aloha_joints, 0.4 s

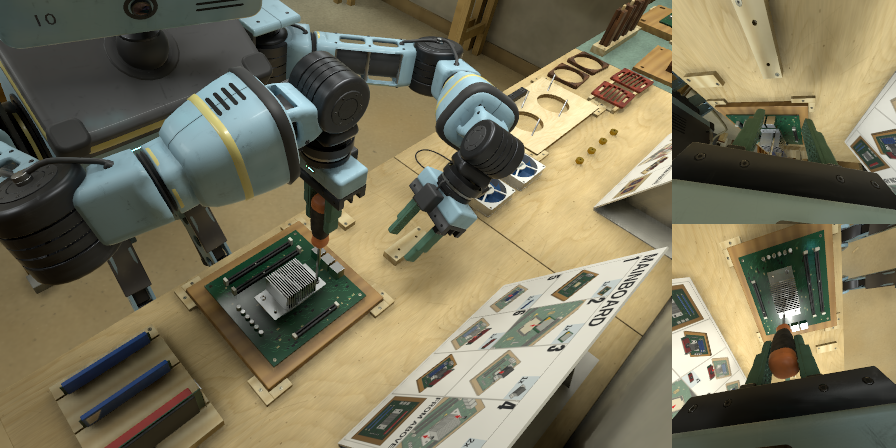R joints 141 0 -82 81 -71 99 -6, 444 80 205, 1 2 -100, -100 1 -1, 29. L joints 118 54 -79 95 119 -87 -69, 501 226 93, -19 -50 -85, 94 -35 0, 53. Torso joints 359. Base. Camera 779 -249 721, -45 49 -75, 66 74 8
[2.052, 0.949, -1.385, 1.664, 2.080, -1.513, -1.198, 0.48, 2.454, -0.004, -1.435, 1.409, -1.244, 1.727, -0.096, 0.26, 0.359, 0.000, 0.000, 0.000]

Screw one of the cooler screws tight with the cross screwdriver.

[2.049, 0.948, -1.387, 1.662, 2.079, -1.512, -1.200, 0.48, 2.483, -0.002, -1.486, 1.410, -1.209, 1.687, 0.289, 0.00, 0.360, 0.000, 0.000, 0.000]
